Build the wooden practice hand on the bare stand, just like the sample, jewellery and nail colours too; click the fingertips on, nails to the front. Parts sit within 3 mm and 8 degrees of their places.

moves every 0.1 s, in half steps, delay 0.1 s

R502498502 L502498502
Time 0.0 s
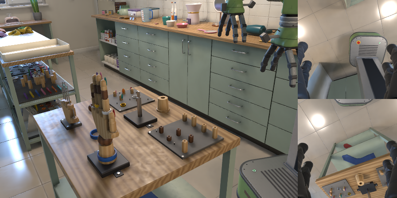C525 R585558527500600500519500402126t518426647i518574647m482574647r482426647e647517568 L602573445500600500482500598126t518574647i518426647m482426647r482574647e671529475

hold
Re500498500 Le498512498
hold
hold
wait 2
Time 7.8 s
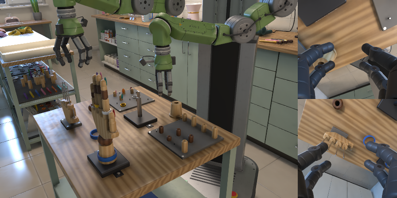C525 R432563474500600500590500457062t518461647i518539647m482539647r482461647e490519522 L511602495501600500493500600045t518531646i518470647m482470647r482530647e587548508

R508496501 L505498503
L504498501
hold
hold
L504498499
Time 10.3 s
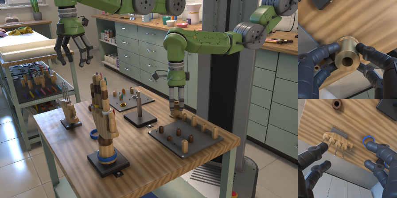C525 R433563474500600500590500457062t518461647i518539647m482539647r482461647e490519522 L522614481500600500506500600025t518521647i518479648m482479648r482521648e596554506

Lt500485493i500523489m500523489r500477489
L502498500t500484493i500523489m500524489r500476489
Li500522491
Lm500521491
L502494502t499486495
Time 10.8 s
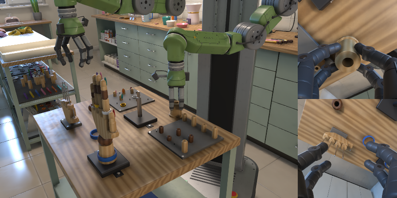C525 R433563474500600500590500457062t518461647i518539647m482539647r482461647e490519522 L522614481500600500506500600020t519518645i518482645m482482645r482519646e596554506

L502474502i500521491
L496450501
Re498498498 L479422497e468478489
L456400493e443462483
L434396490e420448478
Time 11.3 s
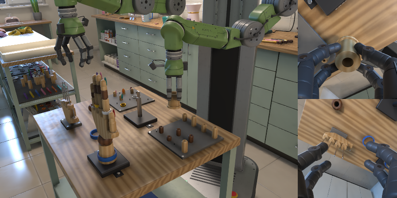C525 R433563474500600500590500457062t518461647i518539647m482539647r482461647e490519522 L519601480499600499506501600020t519518645i518482646m482482646r482519646e593551505

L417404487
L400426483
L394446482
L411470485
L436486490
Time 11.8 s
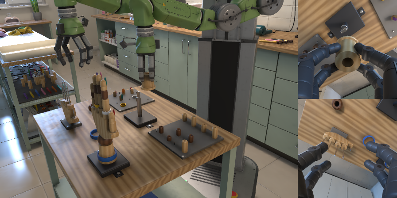C525 R433563474500600500590500457062t518461647i518539647m482539647r482461647e491519522 L493580476500600500506500600020t519518645i518482646m482482646r482519646e568534498

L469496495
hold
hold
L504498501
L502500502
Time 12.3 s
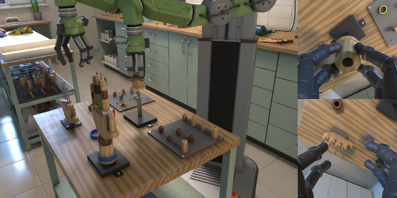C525 R433563474500600500590500457062t518461647i518539647m482539647r482461647e491519522 L487580475500600500506500600020t519518645i518482646m482482646r482519646e561529497

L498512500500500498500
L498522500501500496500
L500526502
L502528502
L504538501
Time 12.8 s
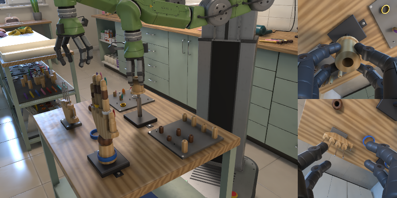C525 R433563474500600500590500457062t518461647i518539647m482539647r482461647e491519522 L486585475502600500506500600020t519518645i518482646m482482646r482519646e559529496

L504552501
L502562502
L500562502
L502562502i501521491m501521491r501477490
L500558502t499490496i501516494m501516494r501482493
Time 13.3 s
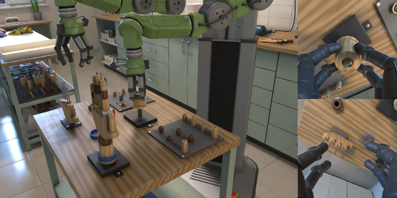C525 R433563474500600500590500457062t518461647i518539647m482539647r482461647e491519522 L486601475502600500506499600020t519518645i518482646m482482646r482519646e559533496

L500544502t500497499i500506498m500506498r500494498
L500528502t500501500i500499500m500499500r500501500
L500512502t500501500i500499500m500499500r500501500
Lt500502500i500498500m500499500r500501500
L502498502t500502500i500498500m500499500r500501500
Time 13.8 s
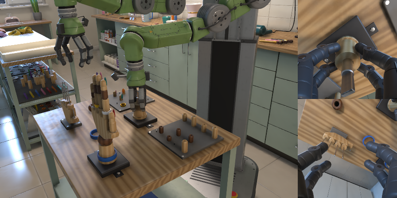C525 R433563474500600500590500457062t518461647i518539647m482539647r482461647e491519522 L486610475502600500506500600024t520520646i518480646m482478646r482522646e559534496

Lt500506500i500494500m500496500r500505500
Lt499509501i500491501m500490500r500510500
Lt499508501i500491501m500489500r500510500
Lm500494500r500505500
L504494501t500503500i500497500
L504472501m500501500
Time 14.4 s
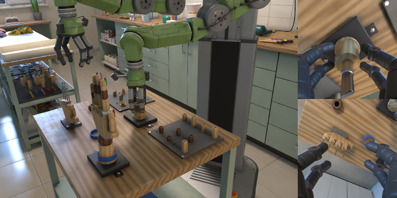C525 R433563474500600500590500457062t518461647i518539647m482539647r482461647e491519522 L486610475502600500506500600043t519529647i518470647m482468646r482531647e559534496

L506444499t500501500e504500499
L515416494500504500500
R504500499 L528404486500512500500t500497500i500503500m500502500r500497500
R511514490 L550428472500536500500t500495500i500505500m500505500r500495500
R519534479 L572464456500562498500t500495500i500505500r500495500
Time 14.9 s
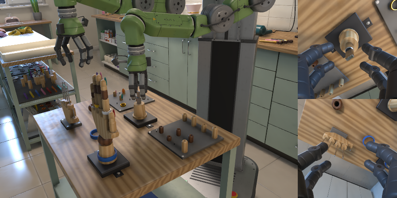C525 R433563474500600500590500457062t518461647i518539647m482539647r482461647e491519522 L488593474501600500511500599045t519530647i518469647m482469646r482531647e563535496

R529556463 L587488446500574498500t500495500i500505500m500505500r500495500
R535576452 L592498441500576498500t500495500i500505500m500504500r500495500
R538586446e506526487 L596504441500576498500m500504500r500496500e558540485
R538586446e508502489 L598504440500578498500t500497499i500505499m500504499r500496499e556538485
R538586448498502502500e508494489 L598502440500578498500t500492498i500512497m500512497r500488497e552532486
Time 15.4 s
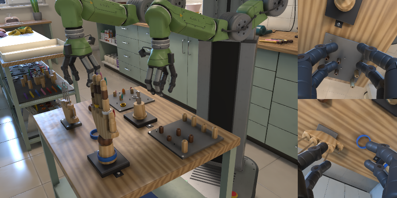C525 R440581463501600501590500457062t518461647i518539647m482539647r482461647e494527518 L510589459500600499569501572029t519522647i518477647m482476646r482523647e579544493

R537586450 L598502440500576498500t500499500i500502500m500501500r500498500
R531590455 L598504440502576498500t500502501i500497501r500502501
R525590466 L596504441502578498500
R515574479 L596504441500578498500m500498501e543506489
R507550493 L596502441500576498500e541496492
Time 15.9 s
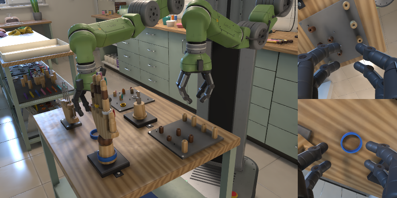C525 R449606450500600501590500456062t518461647i518539647m482539647r482461647e495530510 L536590443499600500600501507026t519521646i518480646m482479646r482521646e593551490

R502524500 L594500443500574498500e537494488
Re498502498 L594502443500576498500e532498487
L594502443500576498500e528502484
L591500445498572500500e525502480
R502498502 L572500456498558500500e518502483
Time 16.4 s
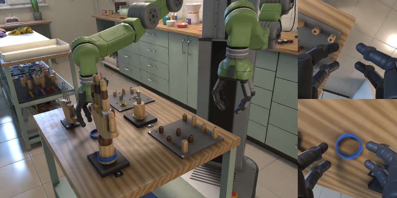C525 R449613449500600500590500456062t518461647i518539647m482539647r482461647e495531509 L562590426499600500580501440027t519522647i518478647m482478647r482522647e603551487

L550500470500540498500
L526500486500522498500
L508498497
hold
hold
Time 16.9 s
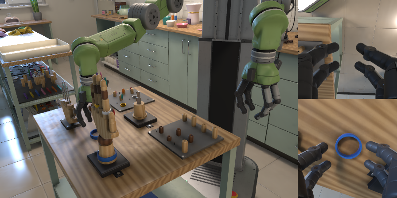C525 R449613449500600500590500456062t518461647i518539647m482539647r482461647e495532509 L573591418499600501556501417027t519522647i518478647m482478647r482522647e606551485

hold
hold
R500498502 L500500502
L498500502
R500498502
hold
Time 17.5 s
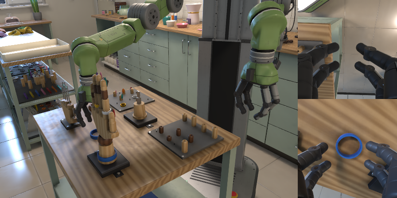C525 R449613449500600500590500456062t518461647i518539647m482539647r482461647e495532509 L573591419499600500556501417027t519522647i518478647m482478647r482522647e606551485

Re500542502 L502498502
hold
R504510501
R506530501500502500500
R508538501t500506500i500494500m500494500r500506500
R504534501t500511500i500489500m500489500r500511500
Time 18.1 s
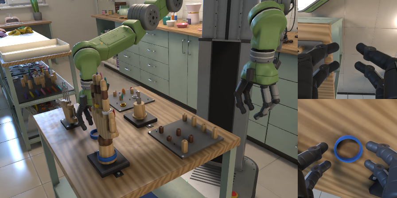C525 R450617449500600500589500455062t518461647i518539647m482539647r482461647e495532508 L573591419499600500556501417027t519522647i518478647m482478647r482522647e606551485

R502524502t500512500i500488500m500488500r500512500
Rt500503499i500495499m500495499r500505499
R503500504t500508498i500488497m500488497r500512497
Rt500514496i500479493m500479493r500521493
Rt500518495i500475492m500475492r500526492
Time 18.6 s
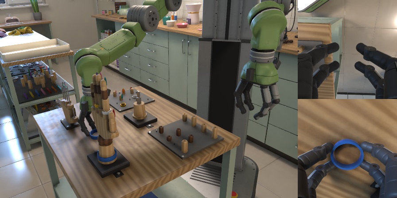C525 R450622449500600500589500455042t518471646i518529646m482529646r482471646e494533507 L573591419499600500556501417027t519522647i518478647m482478647r482522647e606551485

hold
Rt500516495r500524492
hold
R502488502
R505470503
R516446512
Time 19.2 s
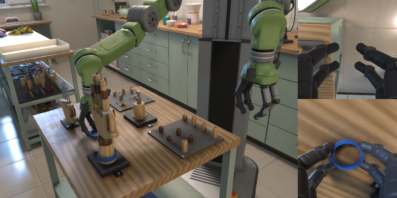C525 R450621449500600500589500455040t519472646i518528646m482528646r482472646e494533508 L573591419499600500556501417027t519522647i518478647m482478647r482522647e606551485

R534422525
R550410537
R560408545
R568416550
R577428555e551488557 Le499502496
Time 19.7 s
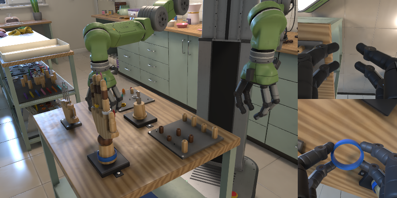C525 R460601456499600499589500455040t519472646i518528646m482528646r482472646e505535520 L573591419499600500556501417027t519522647i518478647m482478647r482522647e606551485

R584446560e554490562 Le497504496
R589464565e555496568 Le497504496
R580482560e548506561
R560492545e533514545
R537498529
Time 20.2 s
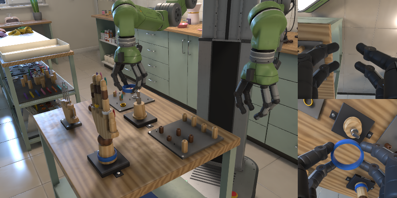C525 R482588472499600499589501455040t519472646i518528646m482528646r482472646e521535538 L573591419499600500556501417027t519522647i518478647m482478647r482522647e606552484

R516502512
hold
R502500502502500498500
hold
hold
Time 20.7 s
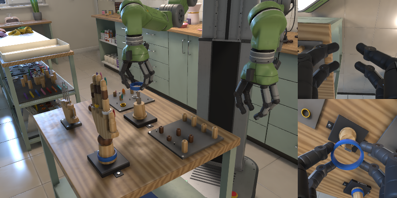C525 R486588475500600500589500455040t519472646i518528646m482528646r482472646e523536542 L573591418499600500556501417027t519522647i518478647m482478647r482522647e606552484

Le503494504
hold
hold
R498514500
R498528500502500498500
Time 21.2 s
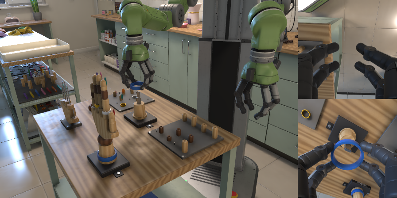C525 R486588475500600500589500455040t519472646i518528646m482528646r482472646e523536542 L573591419499600500556501417027t519522647i518478647m482478647r482522647e606552484

R500534502
R500540502
R502554502
R502566502
R502570502
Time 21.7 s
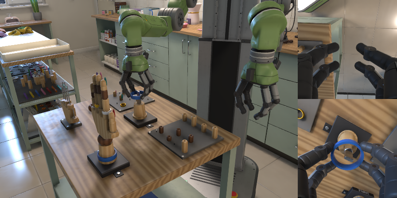C525 R486599475502600502589499455040t519472646i518528646m482528646r482472646e523541541 L573591419499600500556501417027t519522647i518478647m482478647r482522647e606552484

R500568502t499512497i501482495m501482495r501518495
R500554500t500504499i500494499m500494499r500506499
R502536502t500499500i500501500m500501500r500499500
R502518502t500499500i500501500m500501500r500499500
Rt500498500i500501500m500501500r500499500
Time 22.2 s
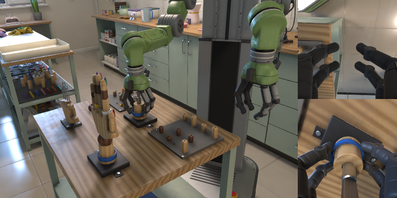C525 R486615475502600502589499455043t519471646i518530646m482529646r482471646e523547541 L573591419499600500556501417027t519522647i518478647m482478647r482522647e606552484

Rt500498500i500502500m500502500r500498500
Rt500494500i500505500m500506500r500494500
Rt500492500i500509500m500510500r500490500
Ri500507500m500507500r500493500
Rt499496500
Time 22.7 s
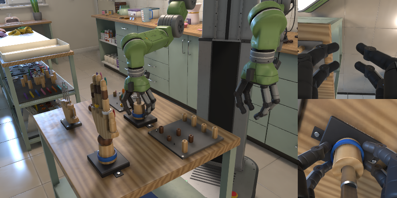C525 R486616475501600501589499455054t519465646i518535646m482535646r482465646e523547541 L573591419499600500556501417027t519522647i518478647m482478647r482522647e606552484

R500494502
R500474502
R500448502
R500418502
R499396504
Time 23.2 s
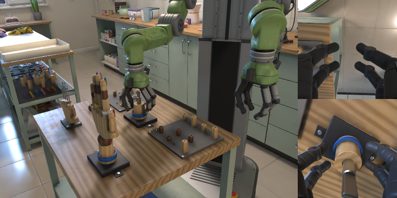C525 R486610475501600501589499455062t518461646i518539646m482539646r482461646e523545542 L573591419499600500556501417027t519522647i518478647m482478647r482522647e606552484

R483394511
R463410522t500503500i500497500m500497500r500503500e487452494 Le500502498
R434462534t500505500i500495500m500495500r500505500
R410512546500500500500
R401536552t500505500i500495500m500495500r500505500
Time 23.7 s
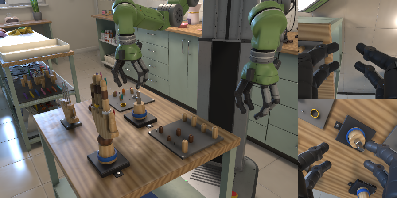C525 R478588479501600501589499455058t518463646i518537646m482537646r482463646e521536542 L573591419499600500556501417027t519522647i518478647m482478647r482522647e606552484

R401542552500500502500i500494499m500494499r500506499
R401544552t500501500i500498500m500498500r500502500
R403544551499498504500t500504499i500494499m500494499r500506499
R405546551t500500501i500501501m500501501r500499501
R410546546t500500501
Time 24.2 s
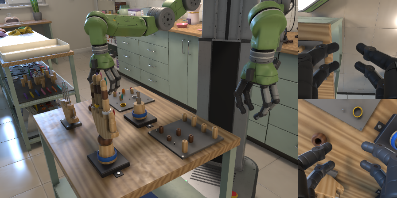C525 R450599493501600500590499456047t518468646i518531646m482530646r482469646e511539541 L573591419499600500556501417027t519522647i518478647m482478647r482522647e606552484

R434542534
R463538520r500499500
R485522508
hold
hold
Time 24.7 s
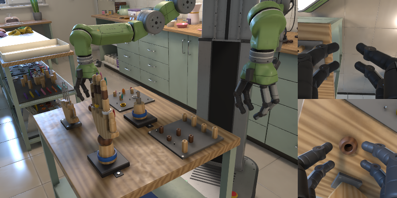C525 R435610501501600500590499456048t518468647i518532647m482531647r482468647e501541539 L573591419500600500556501417027t519522647i518478647m482478647r482522647e606552484

R502498502
R502504502
R504524501
R506544499500502500500t500504500i500497500m500497500r500503500
R506550499t500509500i500491500m500491500r500509500
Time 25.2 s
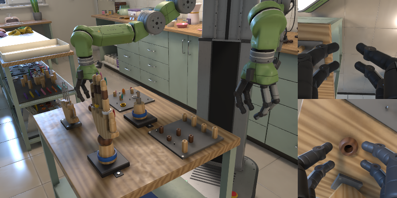C525 R435612501500600500590500456048t518468647i518532647m482531647r482468647e502542540 L573591419499600500556501417027t519522647i518478647m482478647r482522647e606552484

R504542501t500513500i500488500m500488500r500512500
R504522501t500505500i500492500m500492500r500509500
R502506502t500506498i500492498m500492498r500508498
Rt500512495i500484494m500483494r500516494
R502498502t500518493i500476490m500476490r500524490
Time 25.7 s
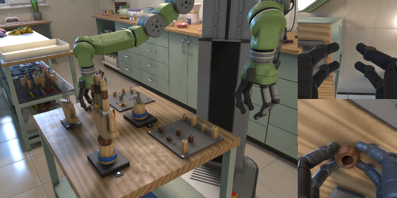C525 R436621501500600500589500455027t518479647i518521647m482521647r482479647e501545539 L573591419500600500556501417027t519522647i518478647m482478647r482522647e606552484

hold
Rt500510497i500485495m500485495r500514495
hold
R502494502
R506476499
R515454494
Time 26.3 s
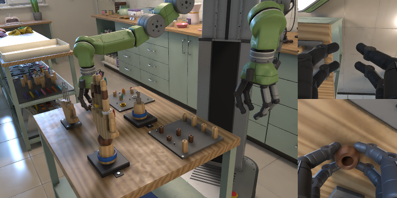C525 R436621501500600500589500455020t519482646i518518646m482518646r482482645e502545539 L573591419500600500556501417027t519522647i518478647m482478647r482522647e606552484

R545436479
R575428464t499511496i500483493m500483493r500516494
R592426455t499513495i500480492m500481492r500519493
R600426452t499515494i500478491m500478491r500521492
R602430450r500521491
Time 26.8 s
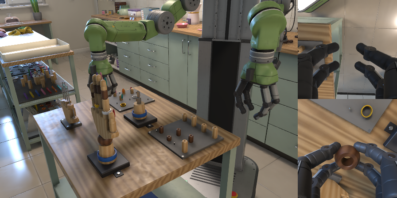C525 R453603492499600500589501455020t519482646i518518645m482518645r482482645e511542541 L573591419500600500556501417027t519522647i518478647m482478647r482522647e606552484

R602436450
R605448449
R605460449
R589476458
R564488470
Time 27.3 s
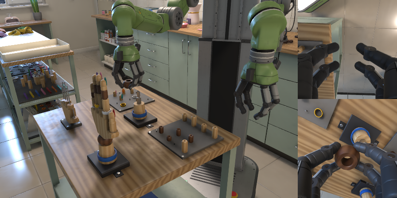C525 R480588478499600500589501455019t519483646i518518645m482518645r482482645e522539542 L573591419500600500556501417027t519522647i518478647m482478647r482522647e606552484

R534496485
Rt499512495i501482493m501483493r501517493
Rt499510496i501486495m501486495r501514495
Ri501486495m501486495r501514495
Ri501486495m501486495r501514495
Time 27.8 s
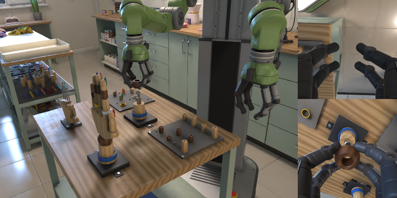C525 R486588475500600500589500455020t519482646i518518646m482518646r482482645e523539542 L573591419499600500556501417027t519522647i518478647m482478647r482522647e606552484

Ri501486495m501486495r501514495
R502506500
R502518500502500500500
R500526500
R500528502502500498500
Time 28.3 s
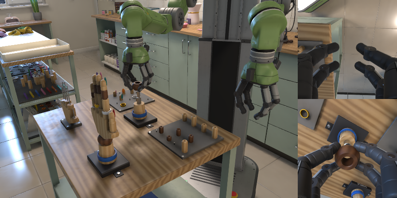C525 R487590475500600501589500455020t519482646i518518646m482518646r482482646e523539541 L573591419499600500556501417027t519522647i518478647m482478647r482522647e606552484

R500534502
R500548502
R502550502t500505499i501493498m501493498r501507498
R502538502t500501500i500499500m500499500r500501500
R500522502t500499500i500501500m500501500r500499500
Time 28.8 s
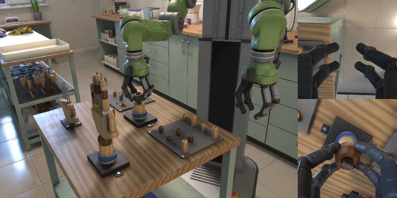C525 R487602475502600502589499455021t519482646i518519646m482518646r482482646e523544541 L573591419499600500556501417027t519522647i518478647m482478647r482522647e606552484

Rt500498500i500501500m500501500r500499500
R500500502t500498500i500502500m500502500r500498500
Rt500497500i500502500m500502500r500497500
Rt499490500i500509500m500509500r500490500
Rt499489500i500511500m500511500r500489500
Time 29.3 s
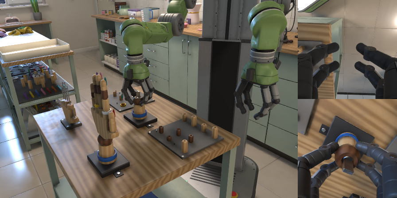C525 R486604475501600501589499455028t519478646i518522646m482522646r482478646e523545541 L573591419499600500556501417027t519522647i518478647m482478647r482522647e606552484

Ri500509500
hold
R500486502
R500464502
R496436501
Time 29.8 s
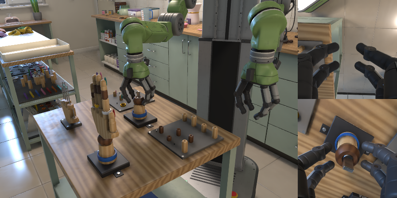C525 R486602475501600501589500455048t518468646i518532646m482532646r482468646e523545541 L573591419499600500556501417027t519522647i518478647m482478647r482522647e606552484

R490410502
R466408501500486500500t500501500i500498500m500498500r500502500
R429426499500464502500t500507499i500490498m500490498r500510498
R402450497500452502500t500502500i500497500m500497500r500502500
R390468495500448500500t500508499i500489498m500489498r500511498
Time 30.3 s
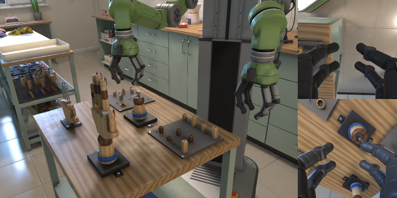C525 R475581474500600501596500472040t518472646i518527646m482527646r482473645e519535537 L573591419499600500556501417027t519522647i518478647m482478647r482522647e606552484

R386474495500448500500t500498501i500504501m500504501r500496501
R386476497498448502500i500504501m500504501r500496501
R388476497498448502500
R388476497498448502500e426448465 Le500502498
R388478497498450502500
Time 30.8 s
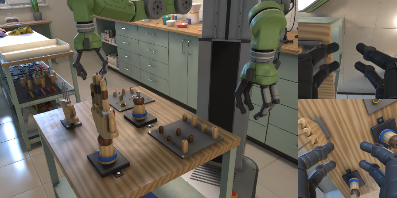C525 R444575473501600501598499520043t518471647i518529647m482529646r482470646e501524526 L573591419499600500556501417027t519522647i518478647m482478647r482522647e606552484

R388482497498452502500
R406490496496460503500e429476475
R439506497496470503500e453498483
R470512501498482502500e476508492
R492504501
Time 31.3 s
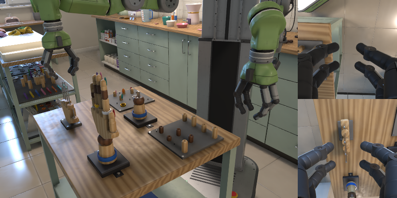C525 R420573472501600500584499554043t518470647i518530647m482530647r482470646e482514519 L573591419499600500556500417027t519522647i518478647m482478647r482522647e606553484

R502500500
hold
hold
R504516499
R504536499500500502500
